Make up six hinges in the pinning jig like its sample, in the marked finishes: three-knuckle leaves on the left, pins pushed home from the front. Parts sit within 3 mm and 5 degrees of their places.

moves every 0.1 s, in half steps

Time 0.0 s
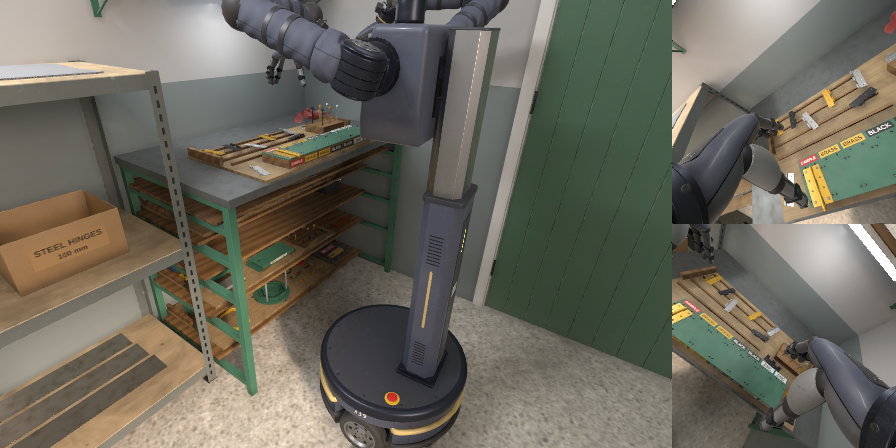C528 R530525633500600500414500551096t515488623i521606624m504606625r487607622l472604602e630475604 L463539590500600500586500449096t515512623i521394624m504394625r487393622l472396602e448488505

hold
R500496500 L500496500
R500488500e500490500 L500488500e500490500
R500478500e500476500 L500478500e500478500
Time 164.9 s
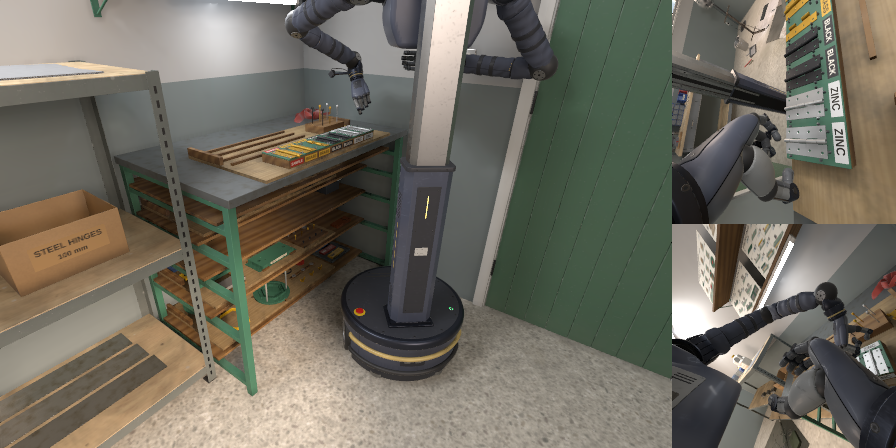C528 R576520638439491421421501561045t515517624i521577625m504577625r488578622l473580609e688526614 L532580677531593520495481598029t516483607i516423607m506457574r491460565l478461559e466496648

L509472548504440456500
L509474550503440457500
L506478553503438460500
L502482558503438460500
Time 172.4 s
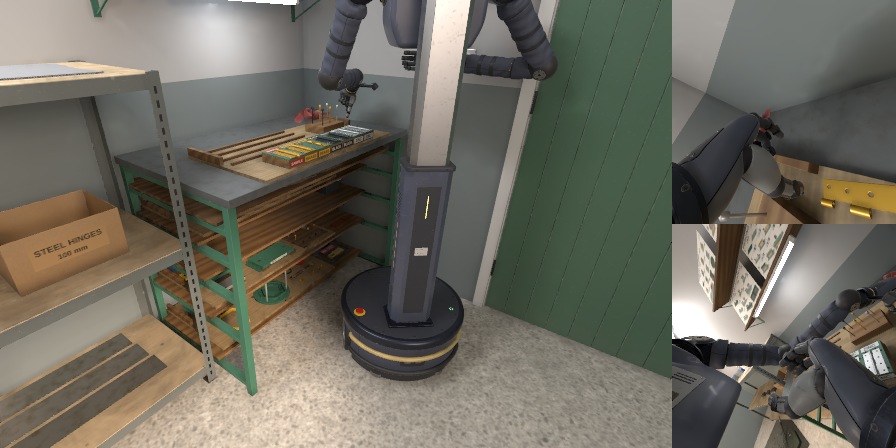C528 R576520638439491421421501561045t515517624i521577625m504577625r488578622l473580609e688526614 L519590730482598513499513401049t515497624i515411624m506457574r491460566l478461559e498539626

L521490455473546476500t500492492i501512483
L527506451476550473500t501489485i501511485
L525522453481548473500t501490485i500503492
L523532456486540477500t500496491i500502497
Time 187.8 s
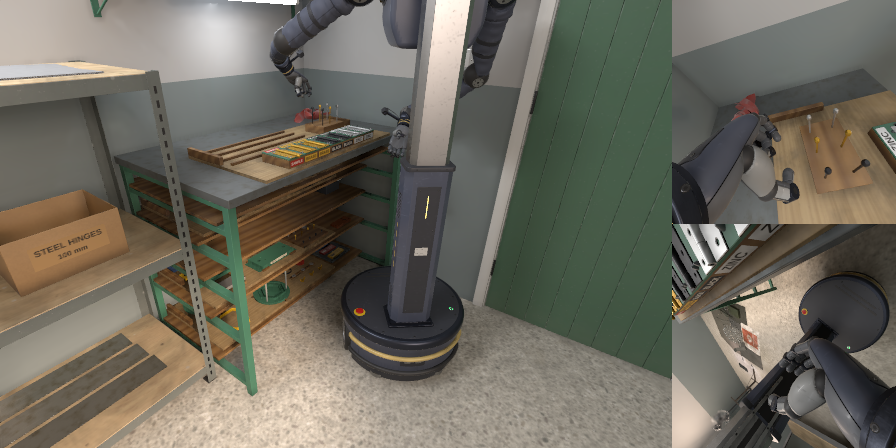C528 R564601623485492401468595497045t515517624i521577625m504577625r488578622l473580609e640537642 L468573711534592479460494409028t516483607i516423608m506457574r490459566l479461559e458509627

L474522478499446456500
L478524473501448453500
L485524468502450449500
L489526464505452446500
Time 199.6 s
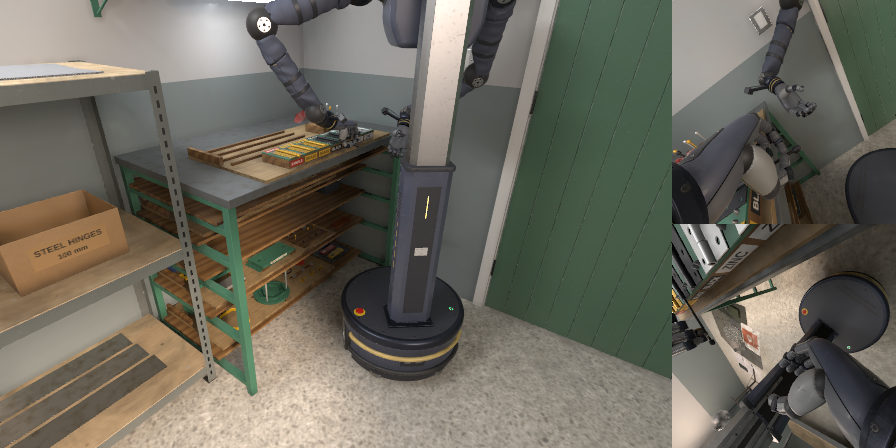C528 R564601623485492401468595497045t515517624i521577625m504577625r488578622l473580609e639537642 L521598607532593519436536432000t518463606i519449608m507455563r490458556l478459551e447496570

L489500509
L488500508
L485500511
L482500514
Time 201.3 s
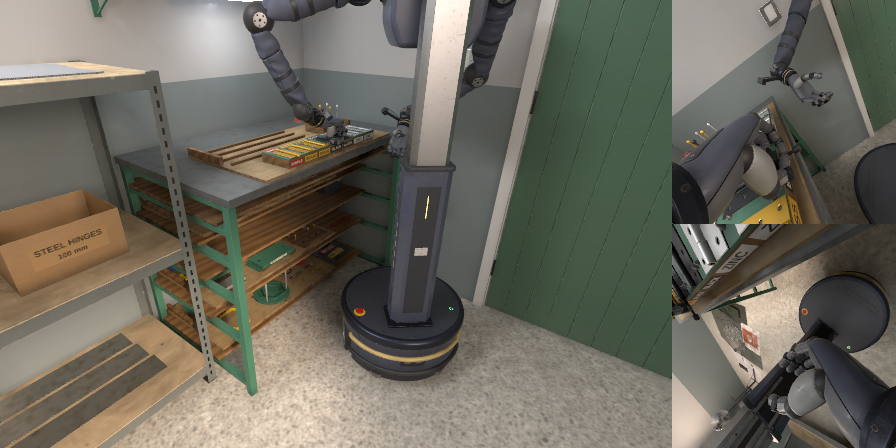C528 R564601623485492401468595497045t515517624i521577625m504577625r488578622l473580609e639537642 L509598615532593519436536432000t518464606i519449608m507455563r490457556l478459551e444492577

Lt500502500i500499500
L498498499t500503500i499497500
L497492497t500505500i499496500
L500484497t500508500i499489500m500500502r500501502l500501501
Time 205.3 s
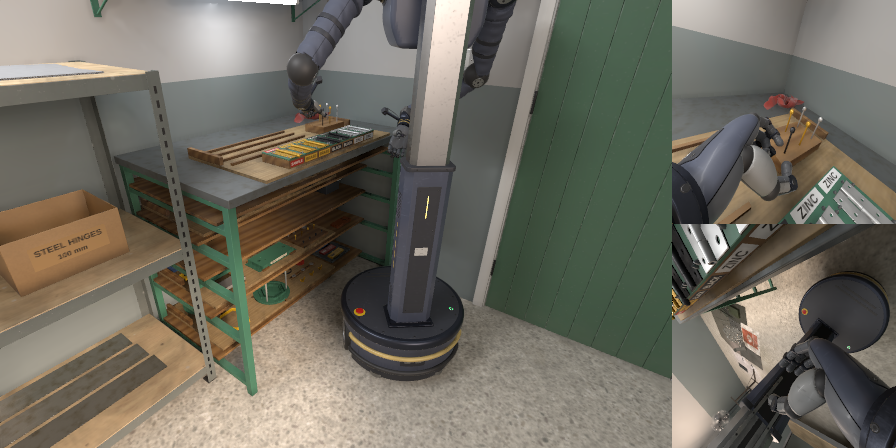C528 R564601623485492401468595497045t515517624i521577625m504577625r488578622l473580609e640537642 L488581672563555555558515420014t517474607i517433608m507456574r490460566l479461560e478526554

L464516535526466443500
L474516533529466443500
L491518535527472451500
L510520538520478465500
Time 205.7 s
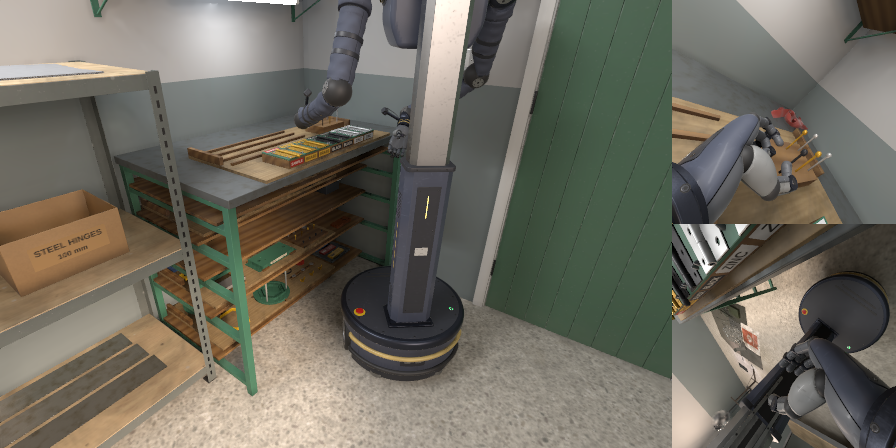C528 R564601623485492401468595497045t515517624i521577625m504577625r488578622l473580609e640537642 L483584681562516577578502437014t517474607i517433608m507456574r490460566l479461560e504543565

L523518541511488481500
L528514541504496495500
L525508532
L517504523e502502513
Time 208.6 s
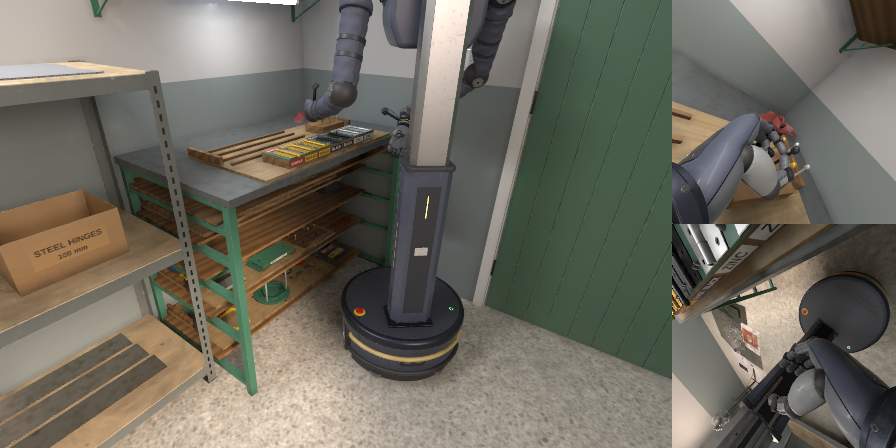C528 R564601623485492401468595497045t515517624i521577625m504577625r488578622l473580609e640537642 L490573689561512579579503439000t518464606i519449607m507456567r490460560l479460554e509544568

L534452452505516525500m500500497r500499497l500500498e488476441
L550462427508524539500e498470429
L558472413509530548500m500500497l500499498
L558480410506534551500
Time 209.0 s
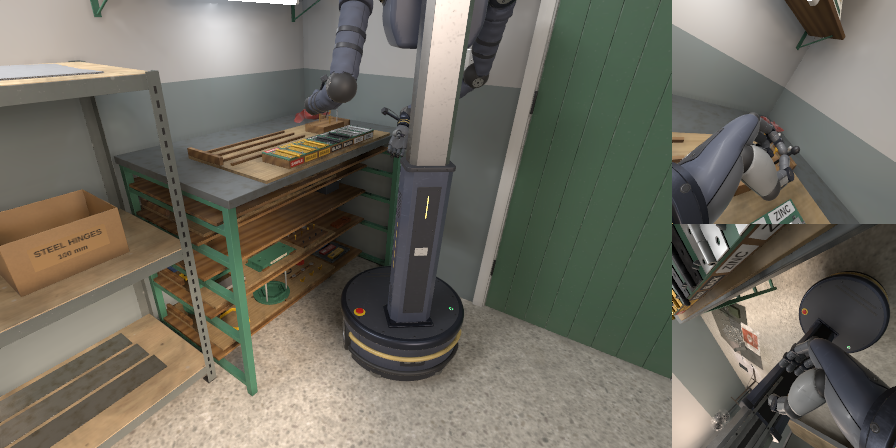C528 R564601623485492401468595497045t515517624i521577625m504577625r488578622l473580609e640537642 L501566672568529567561527426000t518464606i519449607m507456564r490459557l479459552e508538554

L555490410503534551500m499499498r500499499e490454433
L551498412503536551500e479448436
L550506413503538548500e478448443
L548514415502538547500r499499499e481452452
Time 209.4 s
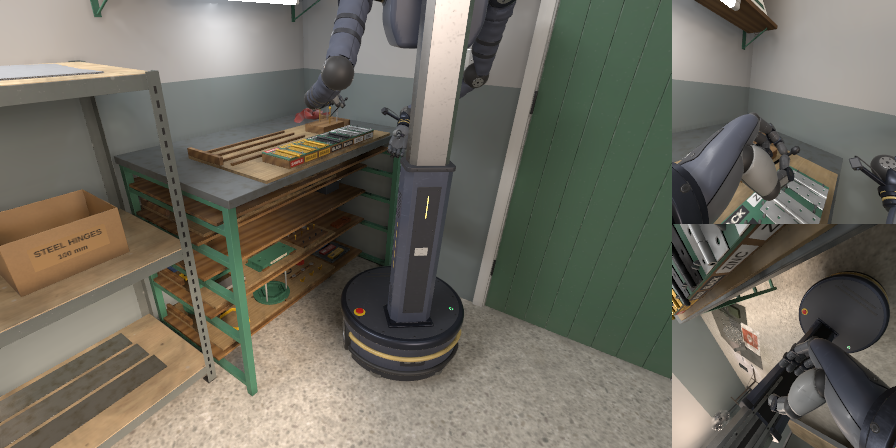C528 R564601623485492401468595497045t515517624i521577625m504577625r488578622l473580609e640537642 L511567654568552552530544416000t518464606i519449607m506455563r490458557l478459551e504526539

L550524416500538548500e486454458
L553532419500540548500e486456464
L554540423502540547500e487462473
L555546426503540545500
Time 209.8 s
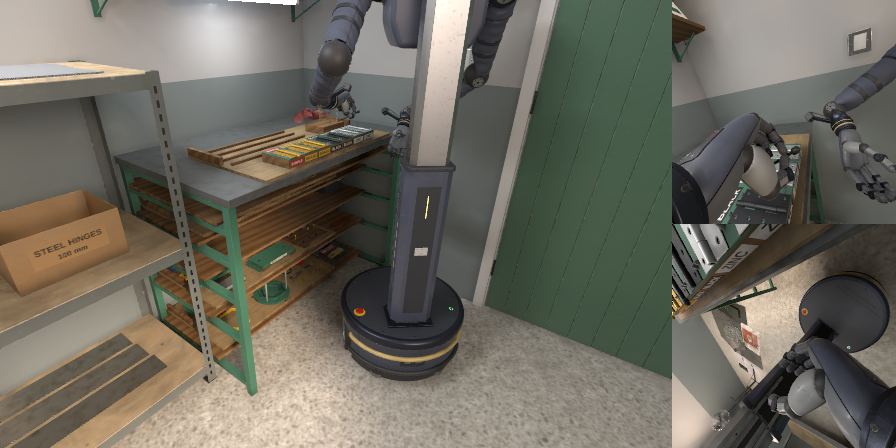C528 R564601623485492401468595497045t515517624i521577625m504577625r488578622l473580609e640537642 L524576633555578531481548414000t518464606i519449607m506455563r490458556l478459551e502517531

L558554428503540545500
L561560434501538544500
L556564445503532540500
L547564459504528532500
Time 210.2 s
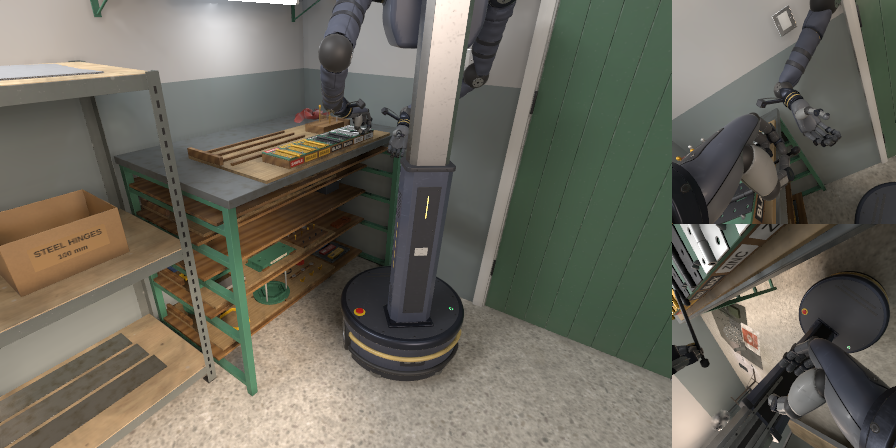C528 R564601623485492401468595497045t515517624i521577625m504577625r488578622l473580609e640537642 L536590619535591521446538425000t518464606i519449607m506455563r490458556l478459551e503513527

L521556482501516520500
L497546503
L492526506
hold
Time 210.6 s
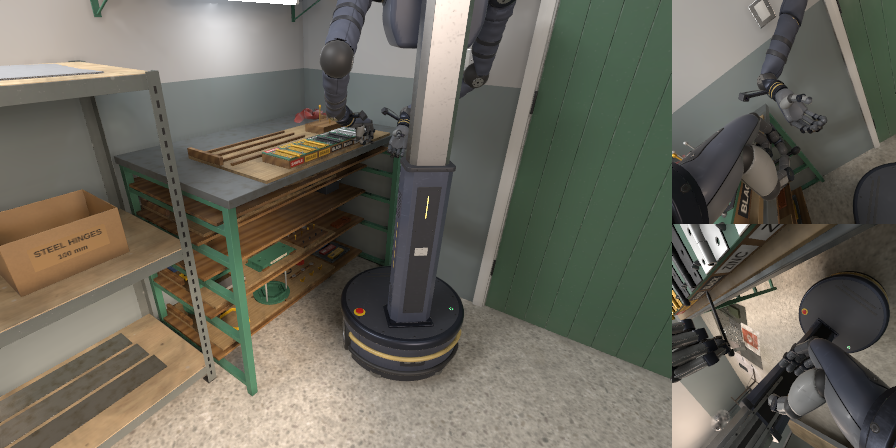C528 R563601623485492401468595497045t515517624i521577625m504577625r488578622l473580609e640537642 L536598619530593520440535428000t518464606i519449607m506455563r490458556l478459551e504517530

hold
hold
hold
L497500503503494505500
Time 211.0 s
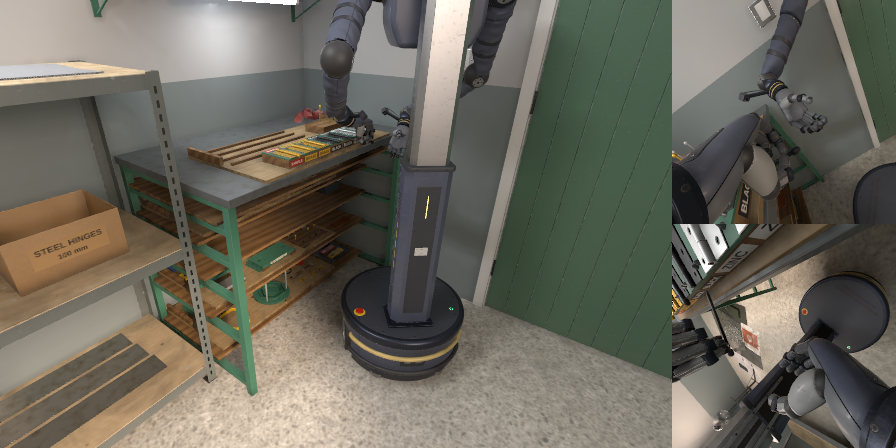C528 R564601623485492401468595497045t515517624i521577625m504577625r488578622l473580609e640537642 L536598619530593520441535428000t518464606i519449607m506455563r490458556l478459551e504517530

L495500503506486511500
L496498502508486512500e524488484
L497498500505490510500
L499500502503494505500e504494495
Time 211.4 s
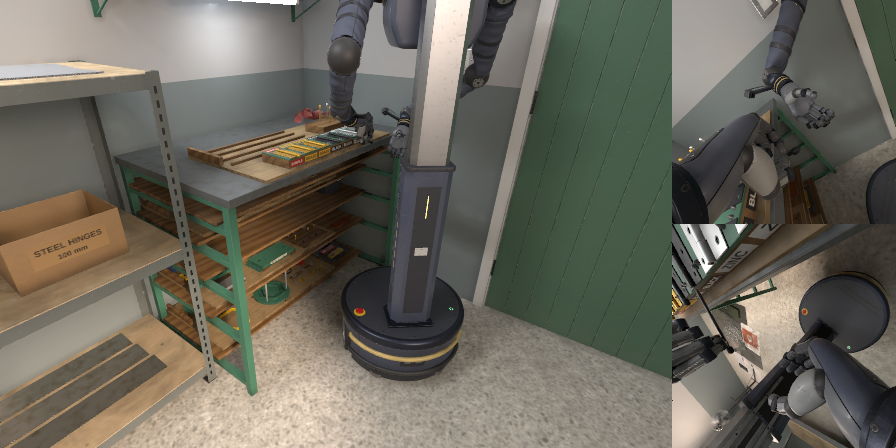C528 R564601623485492401468595497045t515517624i521577625m504577625r488578622l473580609e640537642 L535598620521594526444534424000t518464606i519449607m506455563r490458556l478459551e508515527

hold
hold
hold
hold
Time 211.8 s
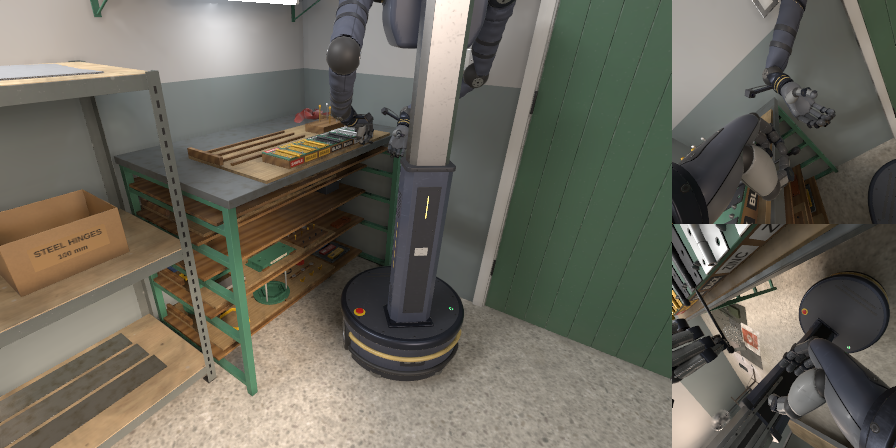C528 R563601623485492401468595497045t515517624i521577625m504577625r488578622l473580609e640537642 L535598620520594527445534424000t518464606i519449607m506455563r490458556l478459551e508514527

hold
hold
L503500500
hold
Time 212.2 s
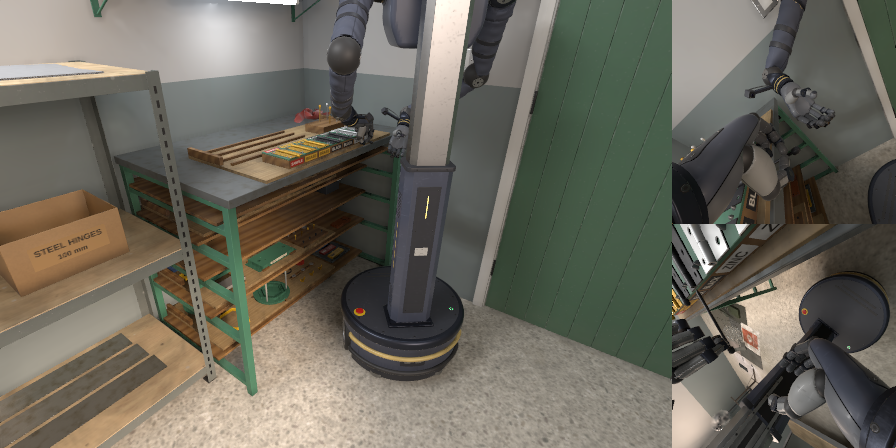C528 R564601623485492401468595497045t515517624i521577625m504577625r488578622l473580609e640537642 L535598620520594527445534424000t518464606i519450607m506455563r490458556l478459551e508514527

Lt501490495i501507496r500499500
L500498500
hold
hold
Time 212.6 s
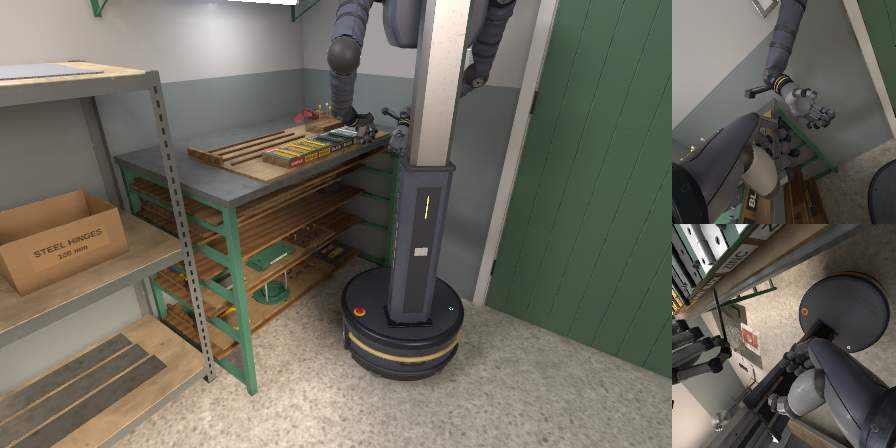C528 R564601623485492401468595497045t515517624i521577625m504577625r488578622l473580609e640537642 L535598620520594527445534424000t517463606i524451607m506455563r490457556l478459551e508514527

L499500502500496500500e492498501
L499500502498494499500e486496501
L498500499e484496500
L500500500501498498500t503491495i497507496e489498501
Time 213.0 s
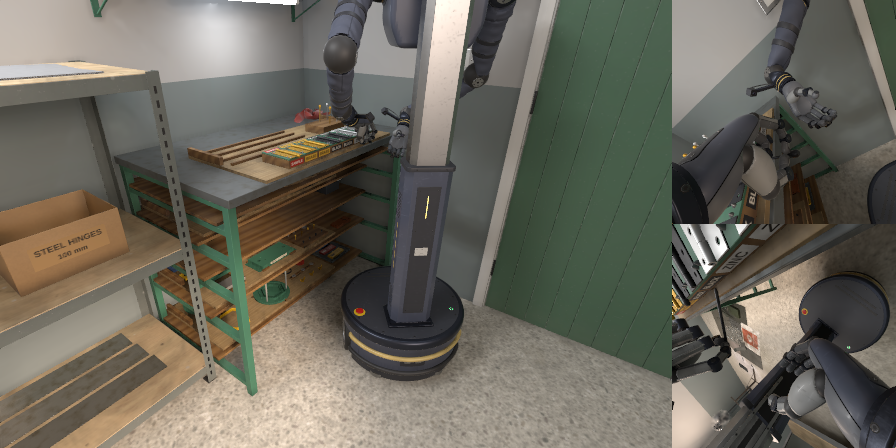C528 R564601623485492401468595497045t515517624i521577625m504577625r488578622l473580609e639537642 L535598620520594527447534422000t517463606i524451607m506455563r490457556l478459551e506514527

hold
L500500500
hold
Li502507496
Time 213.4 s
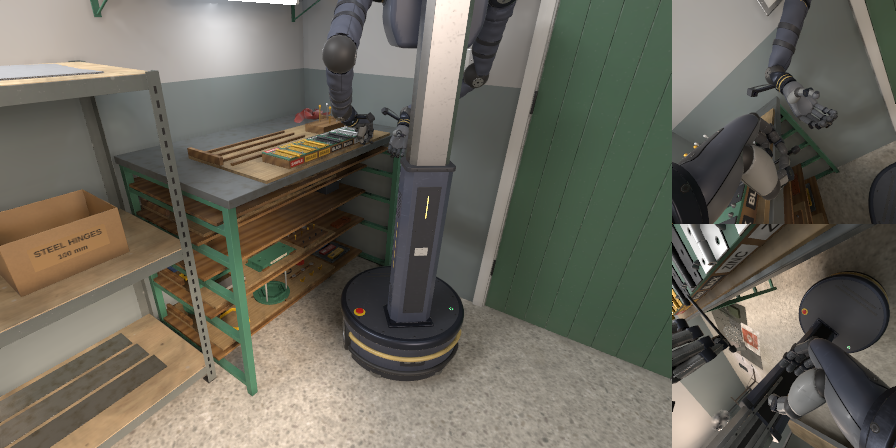C528 R564601623485492401468595497045t515517624i521577625m504577625r488578622l473580609e639537642 L535598620520594528448534422000t518464606i519450608m506455563r490457556l478459551e505513527

hold
hold
L498500499
hold
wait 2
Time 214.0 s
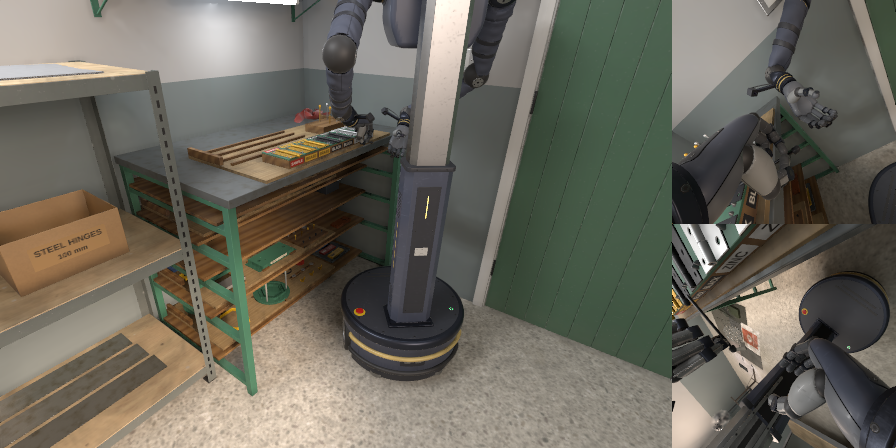C528 R564601623485492401468595497045t515517624i521577625m504577625r488578622l473580609e639537642 L535598620520594528448534422000t518464606i519450608m506455563r490457556l478459551e505513527

L499500502495508496500
L499500502492518491500
L497500500494520489500
L499500502495518490500
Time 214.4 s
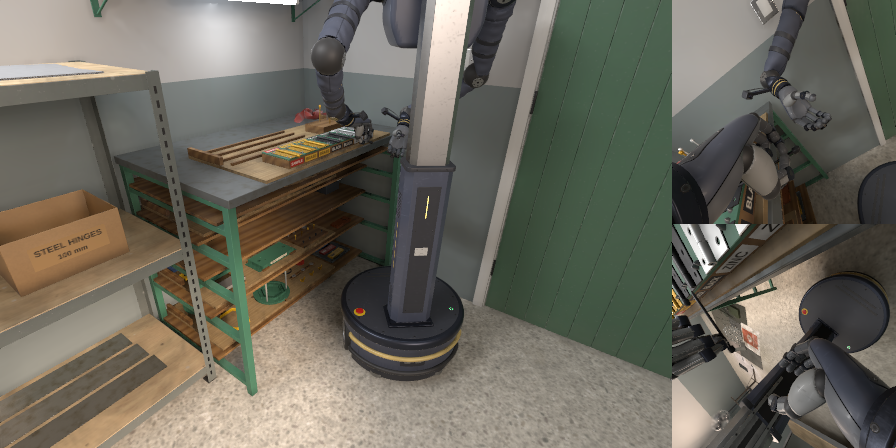C528 R563601623485492401468595497045t515517624i521577625m504577625r488578622l473580609e639537642 L535598620529593521441535427000t518464606i519450608m506455563r490457556l478459551e498515531

L500500500495514493500
L503498500497510495500
hold
L500500500
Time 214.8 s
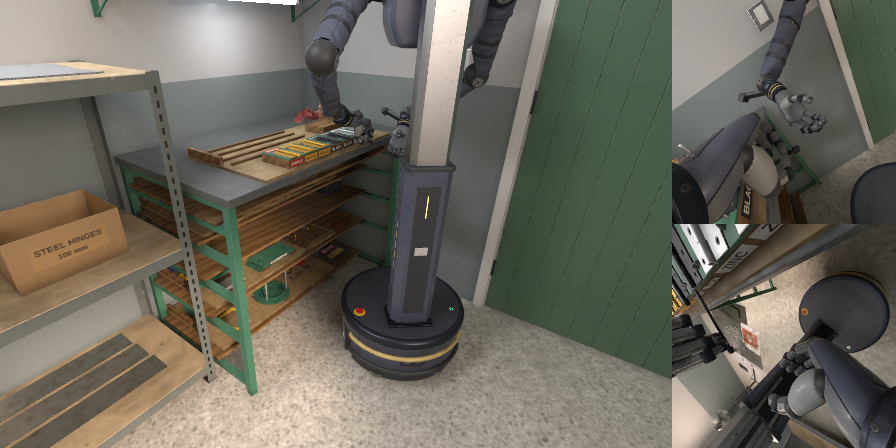C528 R564601623485492401468595497045t515517624i521577625m504577625r488578622l473580609e639537642 L535598620533593517438535430000t518464606i519450608m506455563r490457556l478459551e493516534

hold
hold
L500500500500502500500
hold
L500502500500502500500
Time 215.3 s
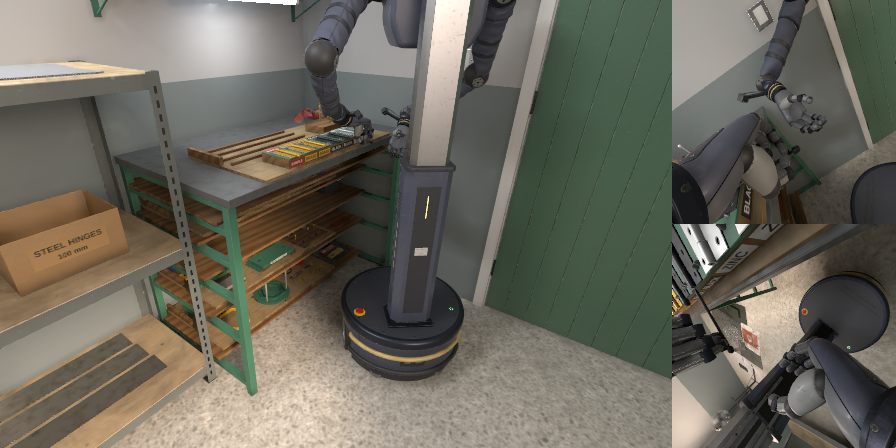C528 R564601623485492401468595497045t515517624i521577625m504577625r488578622l473580609e639537642 L535598620533593517437535431000t518464606i519450608m506455563r490457556l478459551e493516534

hold
L499500502
hold
L496500502
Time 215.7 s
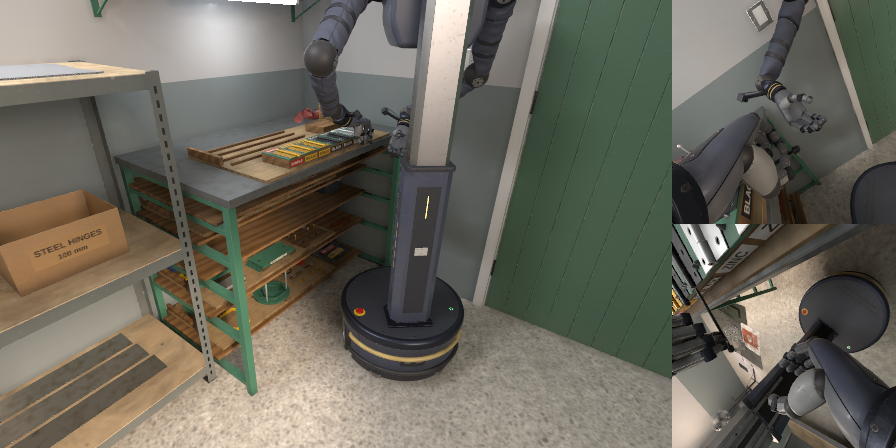C528 R564601623485492401468595497045t515517624i521577625m504577625r488578622l473580609e639537642 L535598620533593517437535431000t518464606i519450608m506455563r490457556l478459551e493517534

L495500503
L495500503
L495498503
hold
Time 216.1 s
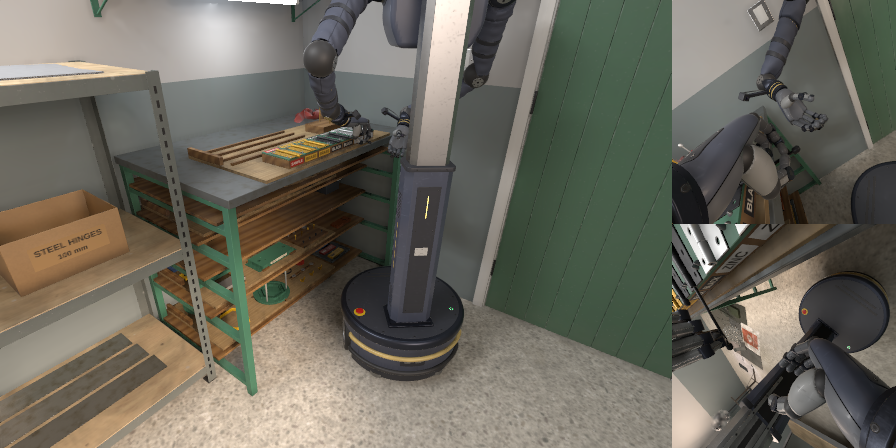C528 R564601623485492401468595497045t515517624i521577625m504577625r488578622l473580609e639537642 L534598621533593517437535431000t518464606i519450608m506455563r490457556l478459551e492517535

hold
hold
L497500503
L493500505
L491500508
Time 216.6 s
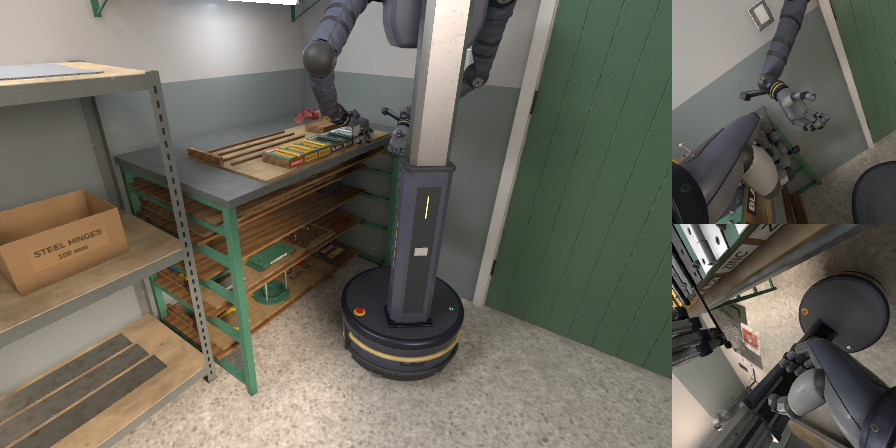C528 R564601623485492401468595497045t515517624i521577625m504577625r488578622l473580609e639537642 L533598621533593517437535431000t518464606i519450608m506455563r490457556l478459551e491517535

L489500509
L489500509
L489500509
L485500511
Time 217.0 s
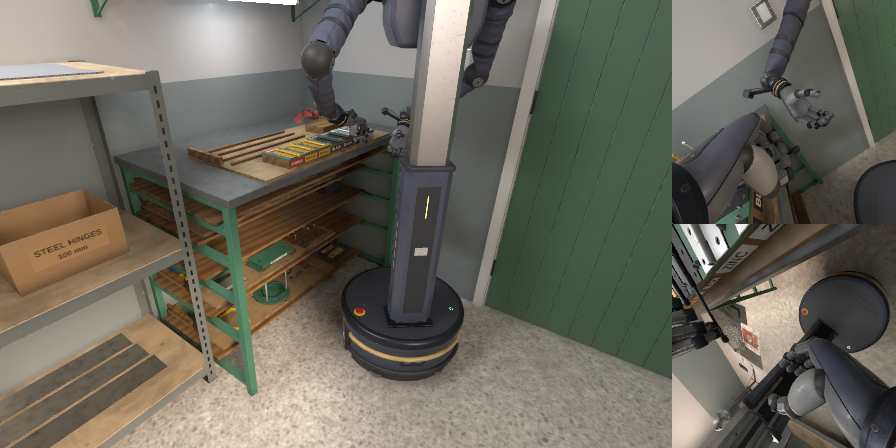C528 R564601623485492401468595497045t515517624i521577625m504577625r488578622l473580609e639537642 L531598623533593517437535431000t518464606i519450608m506455563r490457556l478459551e490518536

L481500513
L481500513
L482500514
L481500515
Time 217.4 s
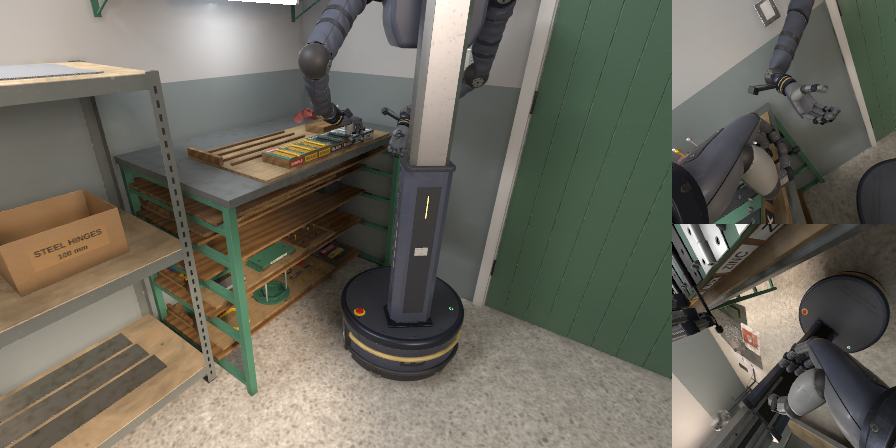C528 R564601623485492401468595497045t515517624i521577625m504577625r488578622l473580609e639537642 L527598626533593517437535431000t518464606i519450608m506455563r490457556l478459551e488519539

L478500516
L478500516
L478500516
L484500512
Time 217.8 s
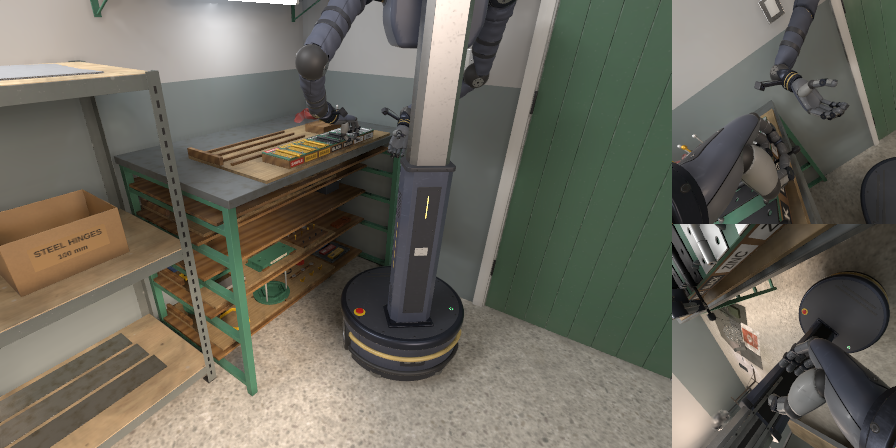C528 R564601623485492401468595497045t515517624i521577625m504577625r488578622l473580609e639537642 L522598630533593517437535431000t518464606i519450608m506455563r490457556l478459551e486520541

L489500506
hold
L497502500
hold
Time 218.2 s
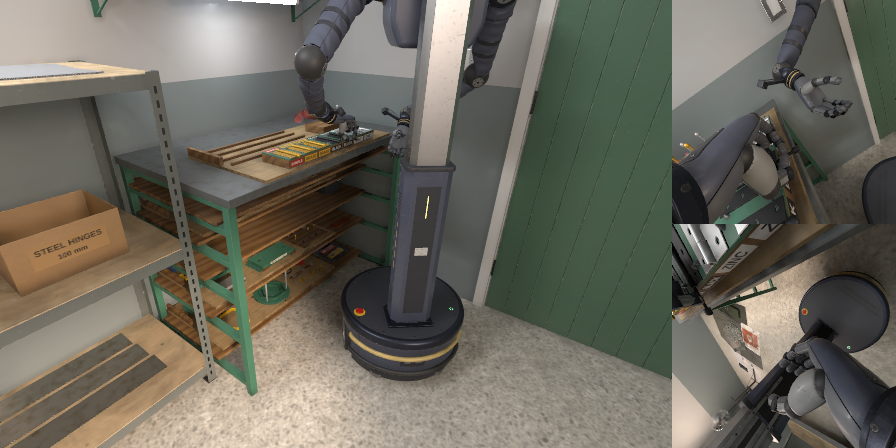C528 R564601623485492401468595497045t515517624i521577625m504577625r488578622l473580609e639537642 L521598631533593517437535431000t518464606i519450608m506455563r490457556l478459551e485520542

hold
Lt501493496i501506496
L497500500t500498499i500502499
Lt500501500i500499500
L497498500t500503500i500498501
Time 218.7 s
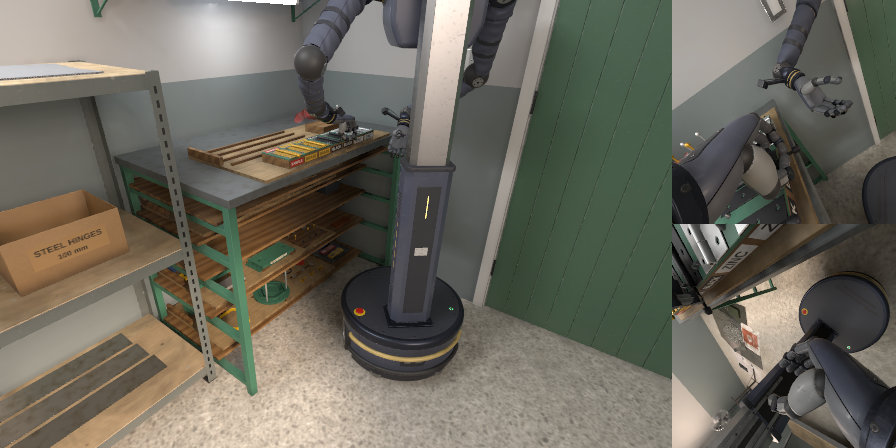C528 R564601623485492401468595497045t515517624i521577625m504577625r488578622l473580609e639537642 L521598631533593517437535431000t518464606i519449608m506455563r490457556l478459551e485520542

L497492497t500504500i499497500
L500484494t500505500i499496500
L515476498503494505500t499511500i498485499m500501505r500502503l500501502
L534474498506488511500t499509500m500501504r500503504l500502505
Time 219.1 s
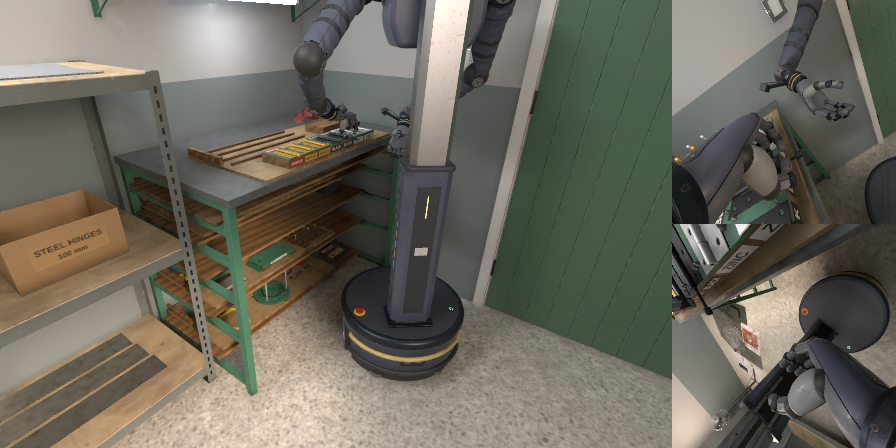C528 R563601623485492401468595497045t515517624i521577625m504577625r488578622l473580609e639537642 L522594630530593519438534430010t518472606i518439608m506456565r490458558l478459552e485518540

L551482494511484515500t499504500m500501508r500502507l500501504
L555494492514480518500m500501507
L543506493511484515500m500500506r500500504l501500502
L527516497508490509500
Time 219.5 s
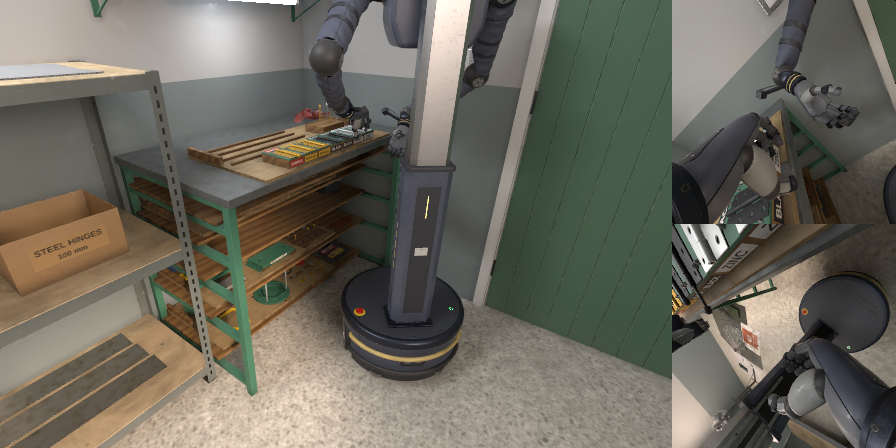C528 R564601623485492401468595497045t515517624i521577625m504577625r488578622l473580609e639537642 L532594629516594530443534425014t517474606i517432608m506457573r490460564l478460556e496516532

L509522502m500500502r500500502
L496522505502498501500r500500502l500500502
L486516509m500500501
L482508514
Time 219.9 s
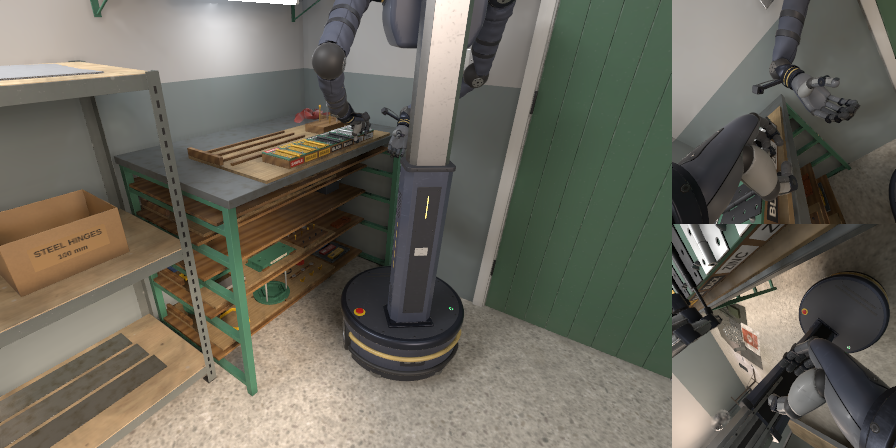C528 R563601623485492401468595497045t515517624i521577625m504577625r488578622l473580609e639537642 L531598630514594531444534425014t517474606i517432608m506457574r490460566l478460558e498518533

L481502515l501500501
L478500516
L478500516
L478500516
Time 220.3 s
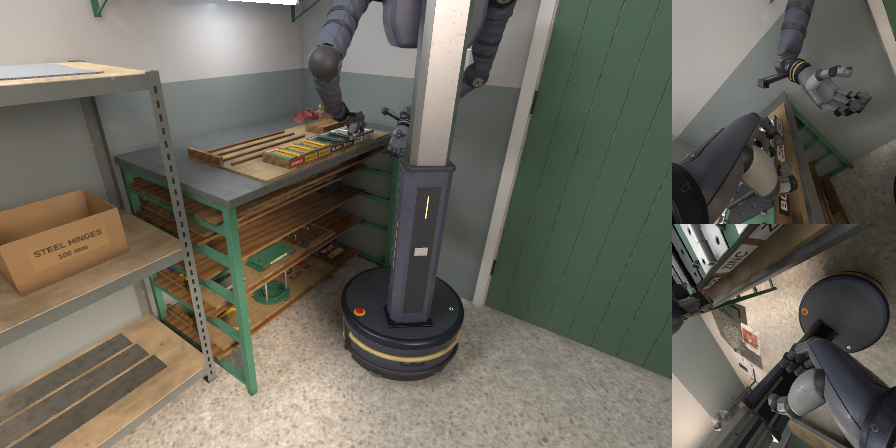C528 R564601623485492401468595497045t515517624i521577625m504577625r488578622l473580609e639537642 L526598634515594531444534425014t517474606i517432608m506457574r490460566l479461559e495520536

L484500512
L491500508
L495500503500500500500
hold
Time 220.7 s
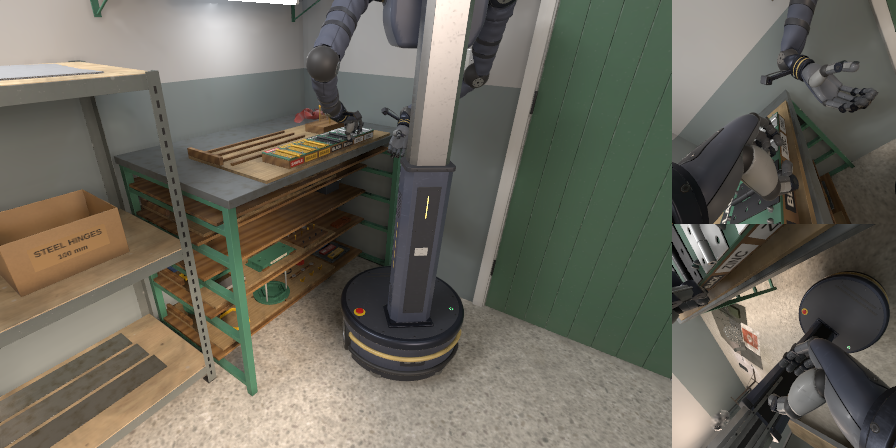C528 R564601623485492401468595497045t515517624i521577625m504577625r488578622l473580609e639537642 L524598635515594531444534425014t518474606i517432608m506457574r490460566l479461559e494520537

hold
hold
L511480494t498500501
R497500497 L519460493498500499500
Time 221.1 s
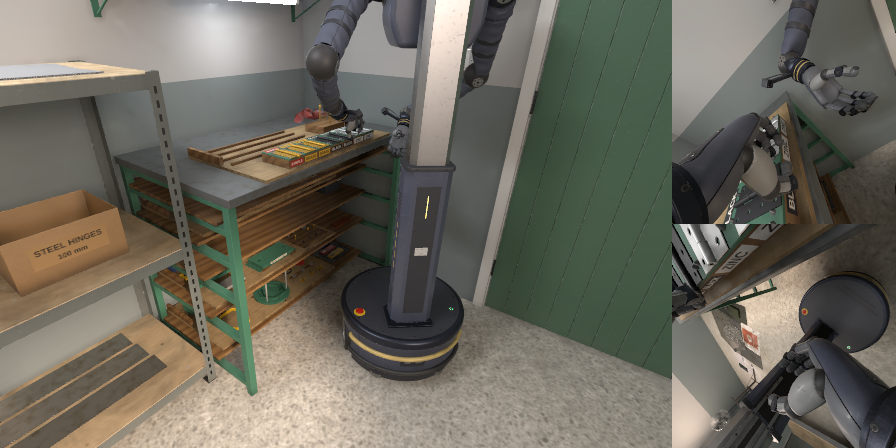C528 R563601623485492401468595497045t515517624i521577625m504577625r488578622l473580609e639537642 L525595635515594531444534425014t517474607i517432608m506457574r490460566l479461559e494519536

R490498481497506497500 L507446522489492488500e500502500
R480496459494510495500e512508486 L486440562481484476500e505530525
R467494437491514495500e511512475 L465446589476480466500t500500499e492548554
R455492424490518494500e506518463 L448458598475476459500e475552574
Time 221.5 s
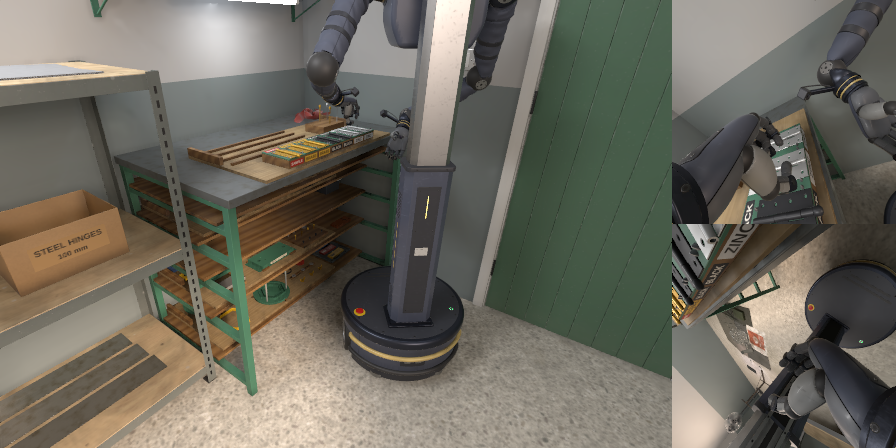C528 R558600613477488404471596495045t515517624i521577625m504577625r488578622l473580609e641539639 L522583649530593521460532414014t517474607i517432608m506457574r490460566l479461559e493524541

R449494413485520492500e504522453 L433468598479474455500e466546582
R447492409484522494500e498522448 L423474594483474453500e464536583
R452492412484522494500e495520448 L417482589486474453500e470532583
R458494421484520494500 L414488587487476451500e479530585
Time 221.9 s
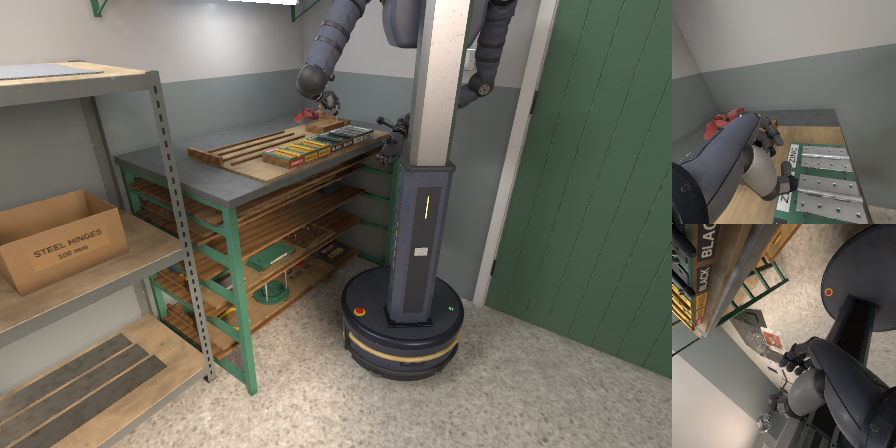C528 R546598593461478411474596488045t515517624i521577625m504577625r488578622l473580609e641544628 L505578669559579517490529405014t517474606i517432608m506457574r490460566l479461559e486533560

R467494437487516494500 L412496585489476448500e485530590
R476494458490514494500 L411504584491474447500
R487498478 L412512582491474444500
L418518582492476440500
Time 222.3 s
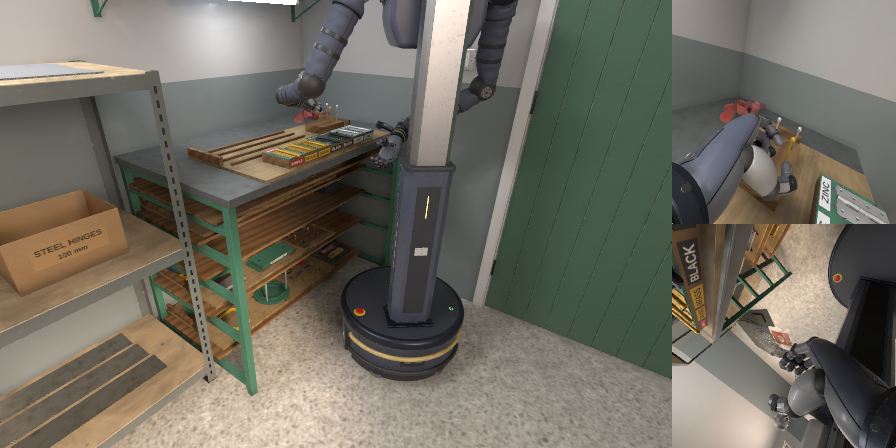C528 R541597585453474416477596484045t515517624i521577625m504577625r488578622l473580609e640546621 L486578688583549526518520404014t517474606i517432608m506457574r490460566l479461559e483539581

R500500500 L431524575492478442500
L445528566492480448500
L471530557491482455500
L503534551493486465500
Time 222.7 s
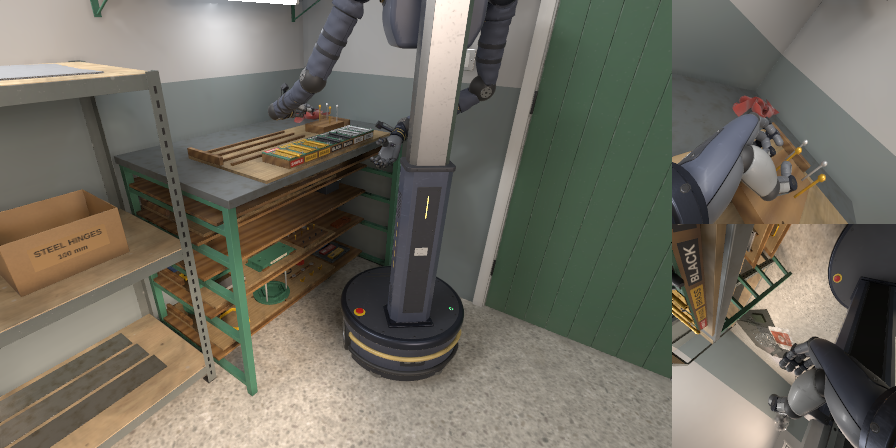C528 R541597586453474416477596484045t515517624i521577625m504577625r488578622l473580609e640546621 L477582703592516537536504407014t517474606i517432608m506457574r490460566l479461559e483539607

L527532539496492478500
L537520527497496492500
L538512517
L529506509
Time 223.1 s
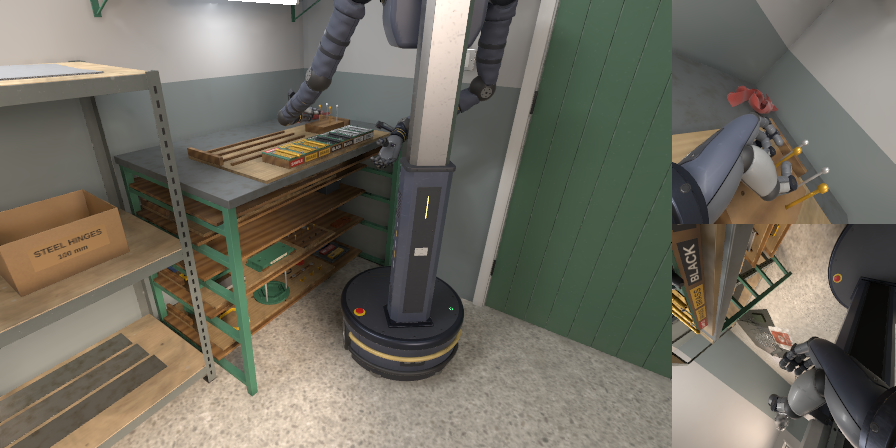C528 R541597586453474415477596484045t515517624i521577625m504577625r488578622l473580609e640546621 L485586709592510539539500408014t517474606i517432608m506457574r490460566l479461559e488539616

L517502505
hold
L502502501
hold
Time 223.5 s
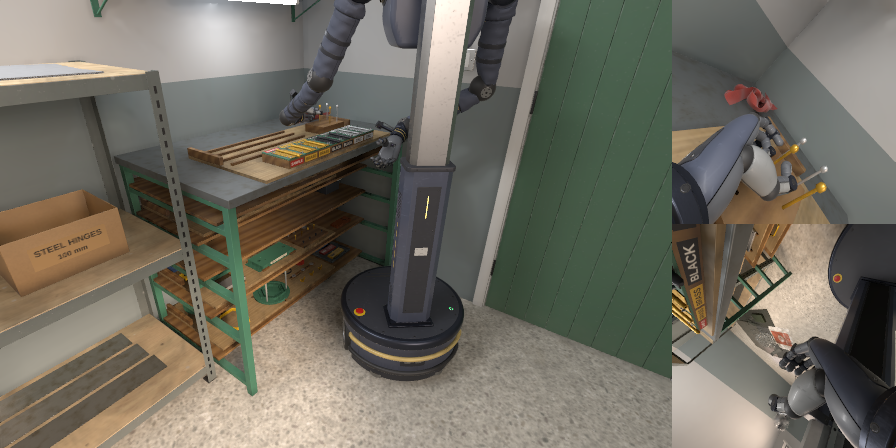C528 R541597586453474415477596484045t515517624i521577625m504577625r488578622l473580609e640546621 L486586710592510539539500408014t517474606i517432608m506457574r490460566l479461559e489539616

hold
Lt501495500i501505500
L502500501
L502502501i501505500
Li500505500
